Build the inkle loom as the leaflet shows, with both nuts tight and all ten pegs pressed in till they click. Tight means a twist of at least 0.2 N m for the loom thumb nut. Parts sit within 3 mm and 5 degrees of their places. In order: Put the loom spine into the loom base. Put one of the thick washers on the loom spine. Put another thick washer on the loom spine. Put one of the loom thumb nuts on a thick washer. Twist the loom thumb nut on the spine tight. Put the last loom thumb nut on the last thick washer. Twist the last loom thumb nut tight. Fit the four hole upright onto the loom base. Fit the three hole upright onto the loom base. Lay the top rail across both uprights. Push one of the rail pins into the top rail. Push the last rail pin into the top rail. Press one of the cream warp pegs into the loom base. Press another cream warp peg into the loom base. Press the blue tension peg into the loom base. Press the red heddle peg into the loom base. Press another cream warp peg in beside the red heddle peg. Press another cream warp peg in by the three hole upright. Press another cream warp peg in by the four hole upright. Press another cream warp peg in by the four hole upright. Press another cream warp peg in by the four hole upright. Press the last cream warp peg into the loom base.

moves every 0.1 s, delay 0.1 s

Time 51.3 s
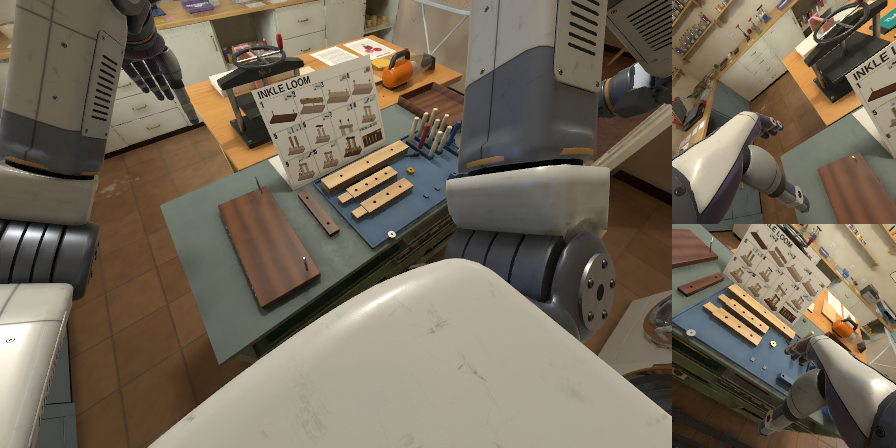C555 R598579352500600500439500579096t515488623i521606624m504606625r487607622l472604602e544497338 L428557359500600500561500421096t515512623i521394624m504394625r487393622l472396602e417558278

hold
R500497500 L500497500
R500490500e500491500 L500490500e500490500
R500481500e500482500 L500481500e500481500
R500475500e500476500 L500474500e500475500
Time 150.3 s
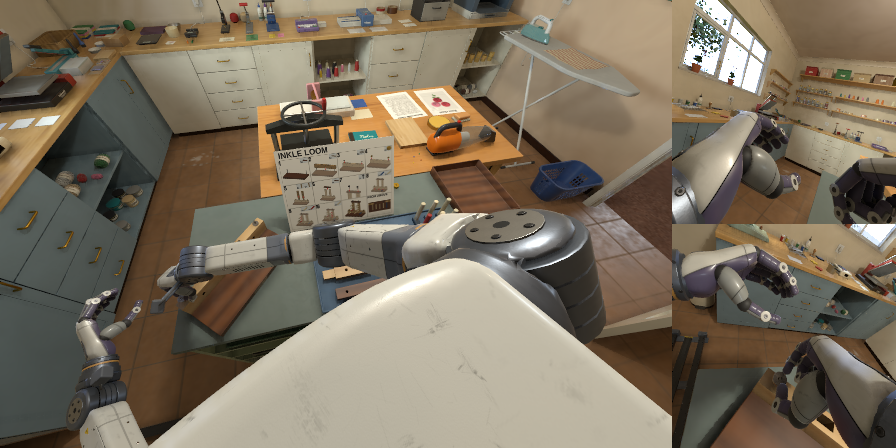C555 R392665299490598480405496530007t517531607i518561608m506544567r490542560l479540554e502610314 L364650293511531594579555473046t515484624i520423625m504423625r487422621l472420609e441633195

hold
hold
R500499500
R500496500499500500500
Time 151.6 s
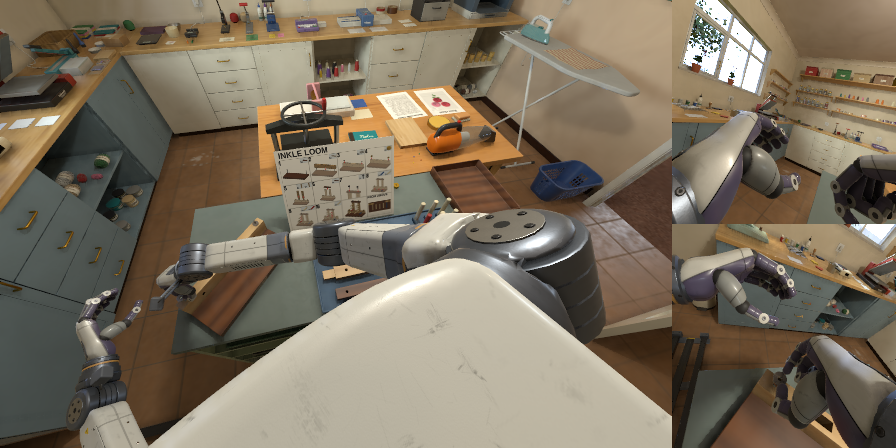C555 R392664299490597479405496530007t517531607i518561608m506544567r490542560l479540554e502610315 L364650293511531594579555473046t515484624i520423625m504423625r487422621l472420609e441633195

hold
R499500500
R499500499
R500501499
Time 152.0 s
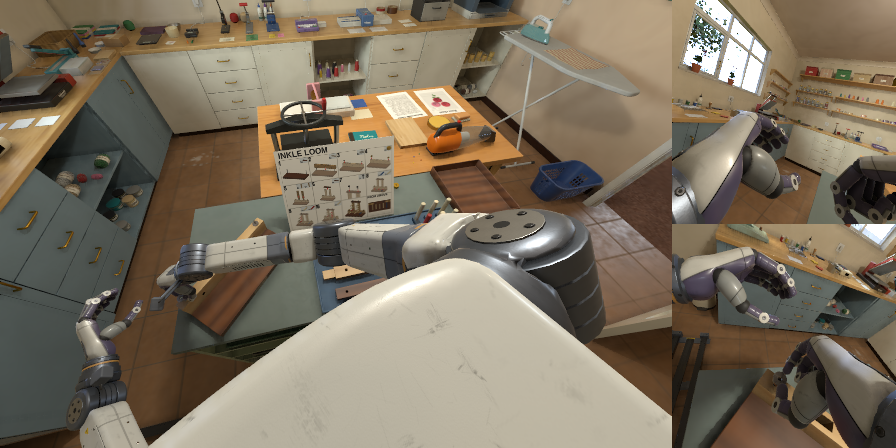C555 R392664299490597479405496530007t517531607i518561608m506544567r490542560l479540554e502610315 L364650293511531594579555473046t515484624i520423625m504423625r487422621l472420609e440633195

hold
R500500500t501502498i500497499
R500500500
hold
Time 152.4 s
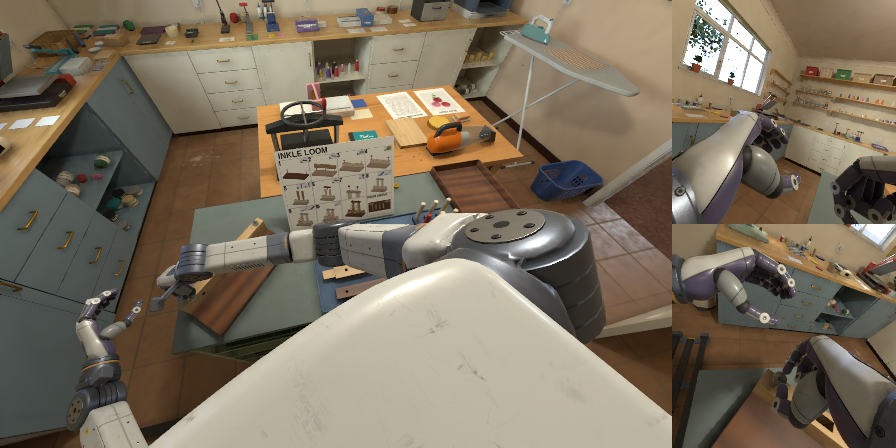C555 R392664299490597479405496530007t517531607i518561608m506544567r490542560l479540554e502610314 L364650293511531594579555473046t515484624i520423625m504423625r487422621l472420609e440633195

hold
hold
hold
R500500500
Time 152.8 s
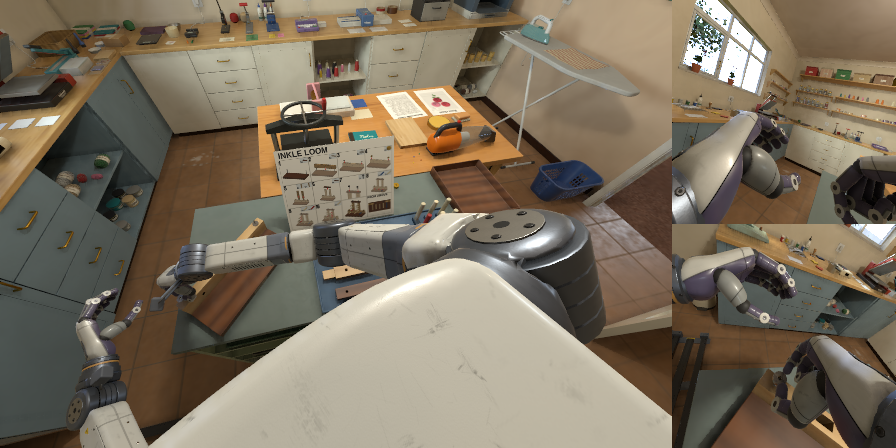C555 R392664299490597479405496530006t518531606i518561609m506544567r490542560l479540554e502610314 L364650293511531594579555473046t515484624i520423625m504423625r487422621l472420609e440633195

R501499500503500504500
R501498499507500508500
R502498499507500508500
hold
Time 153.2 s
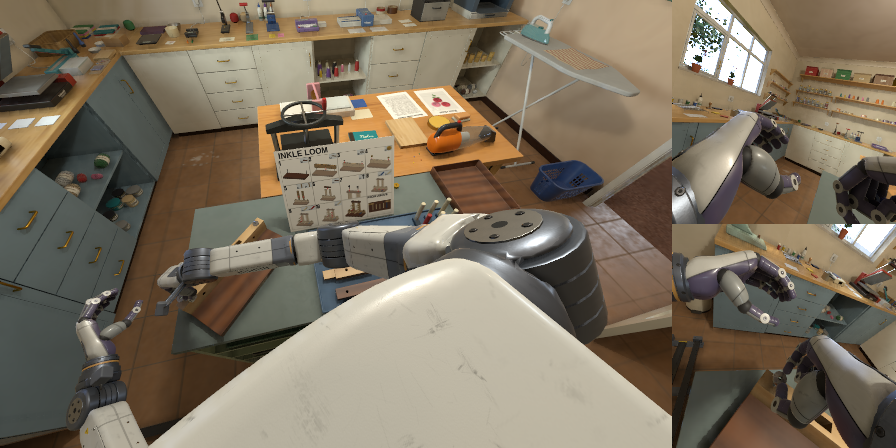C555 R392664299483597484405488530006t518532606i518562609m506544567r490542560l479540554e504612314 L364650293511531594579555473046t515484624i520423625m504423625r487422621l472420609e441633195

R501501500t500501499i501496498
R500502501
R499502501
hold
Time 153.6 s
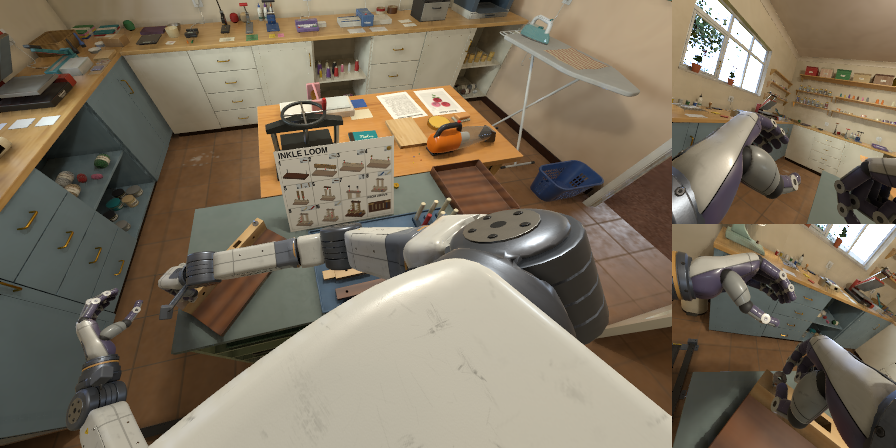C555 R392664299481597486406486530006t518531606i518562609m506544567r490542560l479540554e506613314 L364650293511531594579555473046t515484624i520423625m504423625r487422621l472420609e441633195

R499500499
R500501499
hold
R501502499
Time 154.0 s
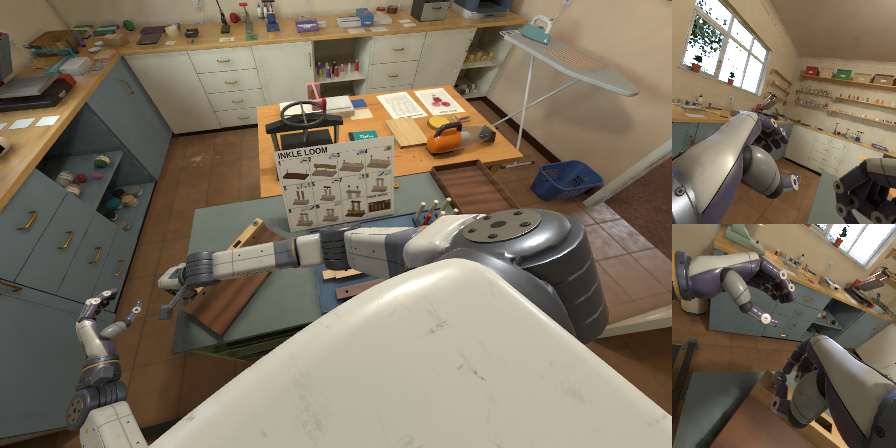C555 R392664299481597486406486530006t518531606i518561609m506544567r490542560l479540554e505613314 L364650293511531594579555473046t515484624i520423625m504423625r487422621l472420609e440633195

R502502500
hold
R501500501
R500500500t499500500
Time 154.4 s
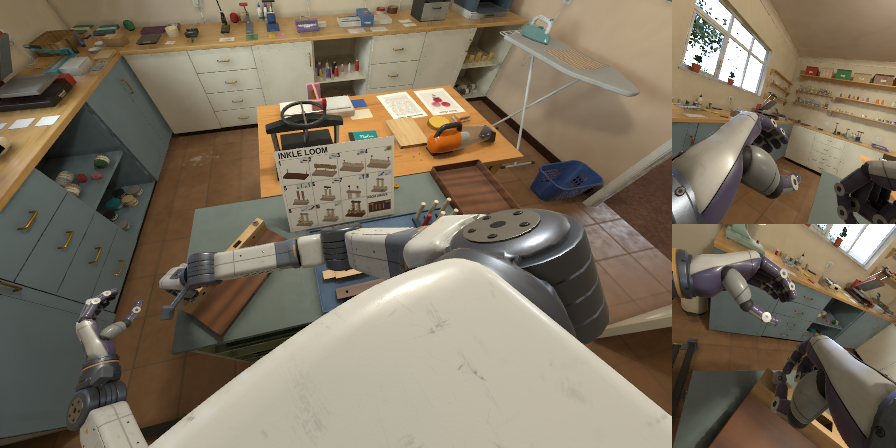C555 R392665299481597486406486530006t518531606i518562609m506544567r490542560l479540554e506613313 L364650293511531594579555473046t515484624i520423625m504423625r487422621l472420609e441633195

hold
hold
R501500500i501496498
hold
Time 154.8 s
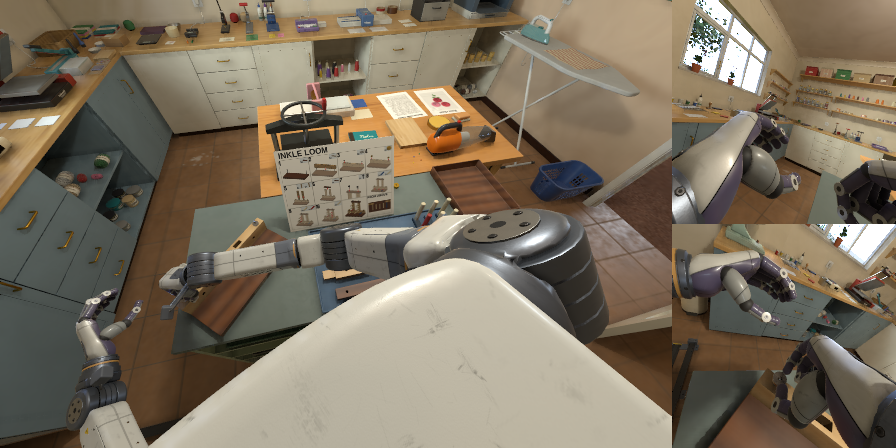C555 R392665299481597486406486530007t517531606i518561608m506544567r490542560l479540554e506613313 L364650293511531594579555473046t515484624i520423625m504423625r487422621l472420609e441633195

Rt500501499
Ri500497499
hold
Rt500501500i500496499
